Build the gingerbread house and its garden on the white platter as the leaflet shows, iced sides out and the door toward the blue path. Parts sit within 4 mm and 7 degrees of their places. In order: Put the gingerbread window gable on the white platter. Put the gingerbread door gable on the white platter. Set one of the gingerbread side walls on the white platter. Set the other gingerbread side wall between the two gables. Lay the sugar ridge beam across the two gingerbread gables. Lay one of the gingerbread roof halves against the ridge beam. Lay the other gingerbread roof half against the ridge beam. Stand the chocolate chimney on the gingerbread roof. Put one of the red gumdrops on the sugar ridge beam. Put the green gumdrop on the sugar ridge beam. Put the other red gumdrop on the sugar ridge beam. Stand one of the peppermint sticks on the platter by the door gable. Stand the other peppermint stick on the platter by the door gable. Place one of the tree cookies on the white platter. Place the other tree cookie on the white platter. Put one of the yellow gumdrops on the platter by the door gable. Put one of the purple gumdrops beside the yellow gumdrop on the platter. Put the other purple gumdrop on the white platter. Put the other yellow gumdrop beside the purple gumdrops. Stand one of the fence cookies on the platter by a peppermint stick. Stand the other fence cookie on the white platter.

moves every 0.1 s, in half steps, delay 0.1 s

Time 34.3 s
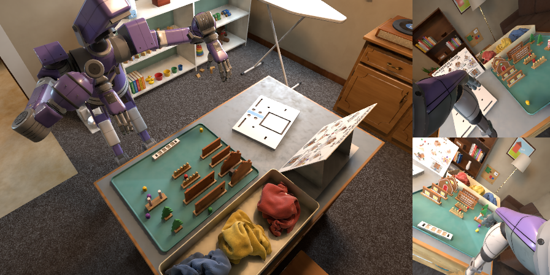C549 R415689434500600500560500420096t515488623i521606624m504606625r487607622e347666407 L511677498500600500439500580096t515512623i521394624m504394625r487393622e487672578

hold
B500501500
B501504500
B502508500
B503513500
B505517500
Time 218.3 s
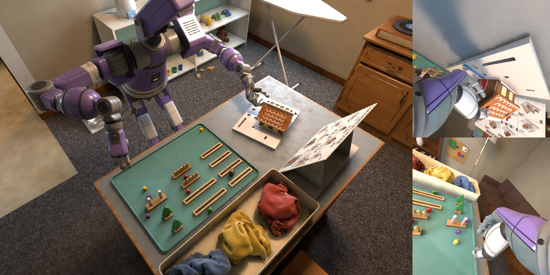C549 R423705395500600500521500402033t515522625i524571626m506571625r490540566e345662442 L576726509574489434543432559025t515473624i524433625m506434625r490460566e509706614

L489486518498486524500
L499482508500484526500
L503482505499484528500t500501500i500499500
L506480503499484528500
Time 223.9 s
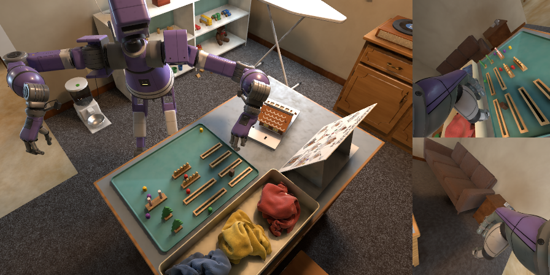C549 R333705414500600500463500407033t515522625i524571626m506571625r490540566e296662495 L531703412509599490564502577030t515476624i524430625m507431625r490460566e543681504

B501498480
hold
hold
hold
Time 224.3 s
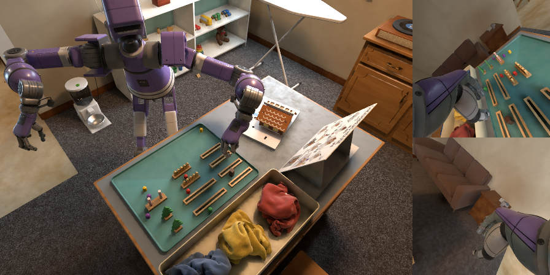C549 R327705418500600500458500409033t515522625i524571626m506571625r490540566e292662503 L524703406509599489568502573030t515476624i524430625m507431625r490460566e539681495

hold
hold
L502508500
L502516500
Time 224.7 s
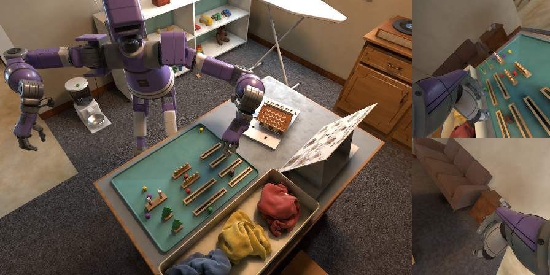C549 R327705418500600500458500409033t515522625i524571626m506571625r490540566e292662502 L524702407508599489568503574030t515476624i524430625m507431625r490460566e539681496

L504530499
L506544499
L508556499500498500500
L508562501
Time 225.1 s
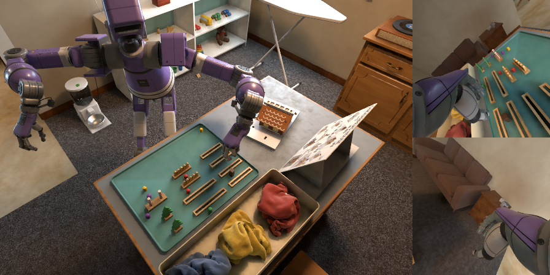C549 R327705418500600500458500409033t515522625i524571626m506571625r490540566e292662502 L525710406508599489568503574030t515476624i524430625m507431625r490460566e540683497

L508564501
L510564502
L508560501500498500500
L504556501
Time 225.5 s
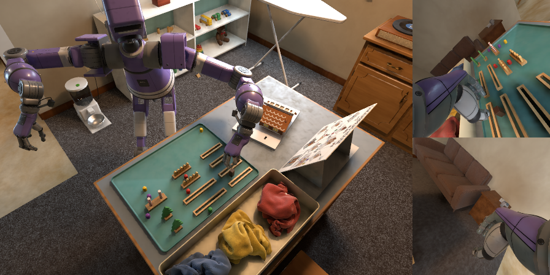C549 R327705418500600500458500409033t515522625i524571626m506571625r490540566e292662502 L527724407508599489567503574030t515476624i524430625m507431625r490460566e539686500

L502546500
L502536500
L502524500
L502514500
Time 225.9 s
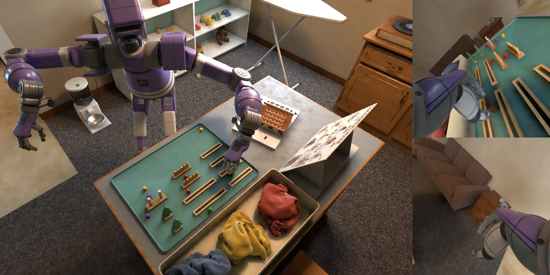C549 R327705418500600500458500409033t515522625i524571626m506571625r490540566e292662502 L528733407508599489566503575030t515476624i524430625m507431625r490460566e538690501

L500506498
hold
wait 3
L500504500
L498510500
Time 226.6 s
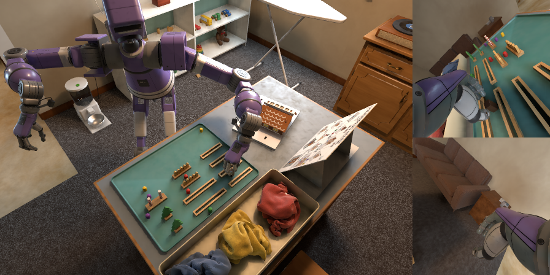C549 R327705418500600500458500409033t515522625i524571626m506571625r490540566e292662502 L528734406509599489566503575030t515476624i524430625m507431625r490460566e538691501

L496516499500502500500t500496500i500502500m499503499
L496520497t500499500i500501500m499500500
L498522498t500497500i500501500m500502500
L498520500t500502500m500499500
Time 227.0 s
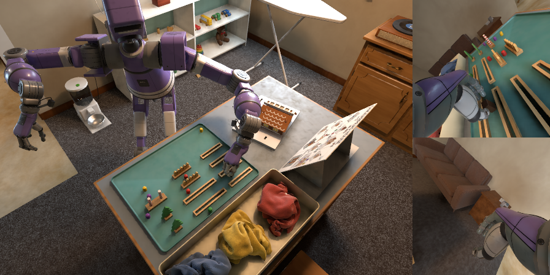C549 R327705418500600500458500409033t515522625i524571626m506571625r490540566e292662502 L527737406508599489567503574027t515474624i524431625m506432625r490460566e537692501

L498514502
L498508500
hold
hold
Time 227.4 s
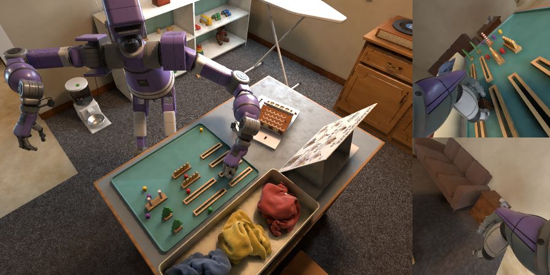C549 R327705418500600500458500409033t515522625i524571626m506571625r490540566e292662502 L527740406508599489567503574029t515475624i524431625m506431625r490460566e537694501

hold
Lt500496500i500504500m500504500
hold
Lt500496500i500504500m500504500
Lt500496500i500504500m500504500
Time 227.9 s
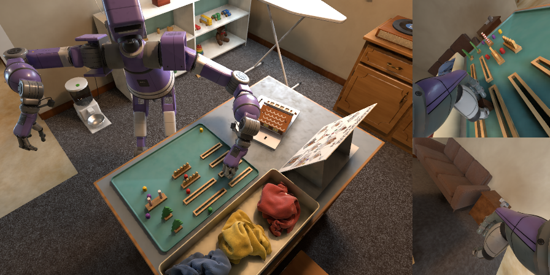C549 R327705418500600500458500409033t515522625i524571626m506571625r490540566e292662502 L527740406508599489567503574024t515473624i524434625m506434625r490460566e537694500

Li500504500m500504500
Lt500497500i500504500m500504500
Lt500497500i500505500m500505500
Lt500501500i499500500m501500500
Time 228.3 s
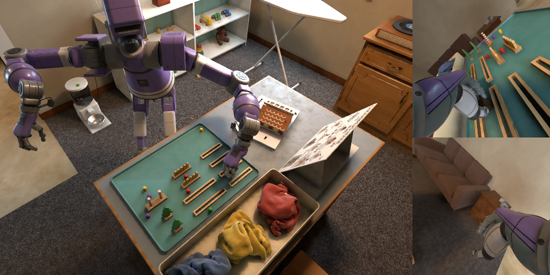C549 R327705418500600500458500409033t515522625i524571626m506571625r490540566e292662502 L527740406508599489567503574016t515470624i524439625m506439625r490460566e537694500

Lt500496499i499501499m500501499
Lt501491497i499503498m500502498r500499498
Lt501488497i500505499m499504498r500500497
Li500505499r500500497
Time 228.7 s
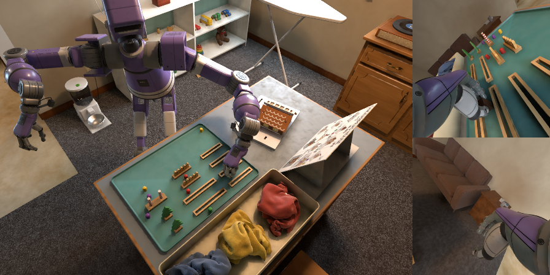C549 R327705418500600500458500409033t515522625i524571626m506571625r490540566e292662502 L527740406508599489567503574014t516469624i523439625m506439625r490460565e537694500

Lm500505498r500500497
Lr500500497
hold
Lr500499497
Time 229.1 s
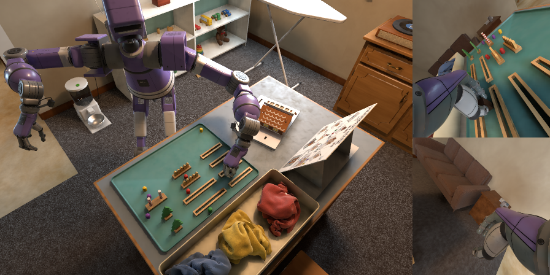C549 R327705418500600500458500409033t515522625i524571626m506571625r490540566e292662502 L527740406508599489567503574014t516468624i524439625m507439625r490460561e537694500

hold
L500496500
L502490500r500499498
L502474502
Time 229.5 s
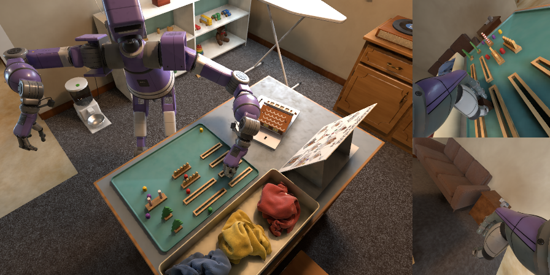C549 R327705418500600500458500409033t515522625i524571626m506571625r490540566e292662502 L527740406508599489567503574014t516468624i524439625m507439625r490459558e537694500

L503458505
L510442512r500499499
L522430524500498500500
L535434536e524434536
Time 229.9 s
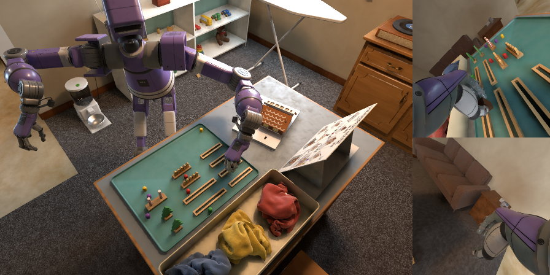C549 R327705418500600500458500409033t515522625i524571626m506571625r490540566e292662502 L529730408509599489567503574014t516468624i524439625m507439625r490457556e539690502

L542454543500498498500e522434542
L543464546500498498500e512468540
L547464550502498498500e500516536
L555462558502496498500
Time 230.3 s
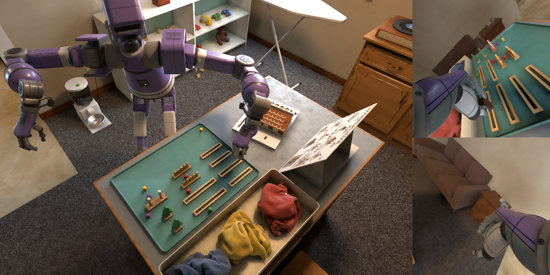C549 R327705418500600500458500409033t515522625i524571626m506571625r490540566e292662502 L537720417510599489566502575014t516468624i524439625m507439625r490457556e543678510

L562460565503496496500
L562462565503496496500
L563462563503496496500
L559464558503496496500
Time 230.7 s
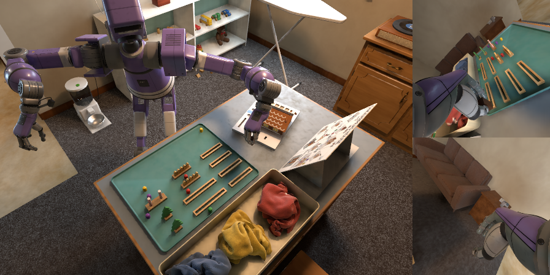C549 R327704418500600500458500409033t515522625i524571626m506571625r490540566e292662502 L550711430512599489564501577014t516468624i524439625m507439625r490457556e541686517

L561464561
L563466561502496498500
L564470565502496498500
L562476567503496496500
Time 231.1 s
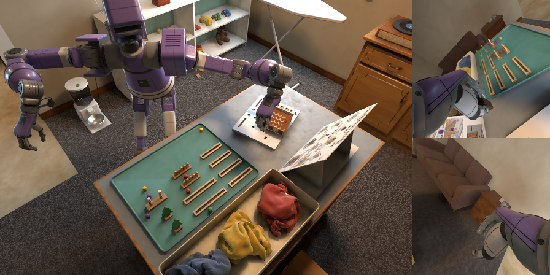C549 R327705418500600500458500409033t515522625i524571626m506571625r490540566e292662502 L563703443514598490562499579014t516468624i524439625m507439625r490457556e541688520

L564482569
L564488569
L566494569502498498500
L564500569e504480511
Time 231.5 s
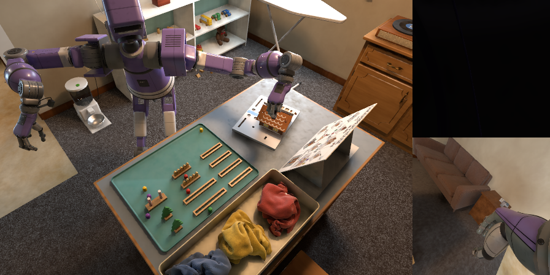C549 R327705418500600500458500409033t515522625i524571626m506571625r490540566e292662502 L576699458516598490561498579014t516468624i524439625m507439625r490457556e541687522

L568502570504498499500
L570502570e509462508
L563508561502498498500
L554514555
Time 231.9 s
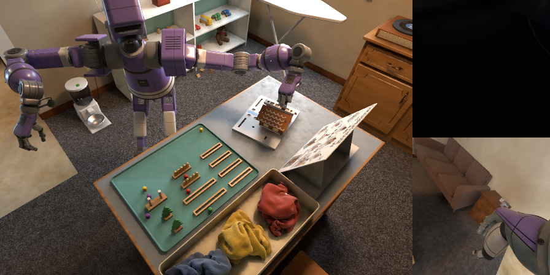C549 R327705418500600500458500409033t515522625i524571626m506571625r490540566e292662502 L591699472516598491560497580014t516468624i524439625m507439625r490457556e542681523

L538526539
L521538520502498498500
L509534510
L501522504
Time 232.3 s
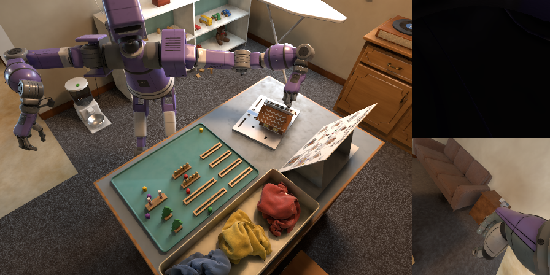C549 R327705418500600500458500409033t515522625i524571626m506571625r490540566e292662502 L597704479517598492559496581014t516468624i524439625m507439625r490457556e543678523

L500512502
hold
hold
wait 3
Le500488510
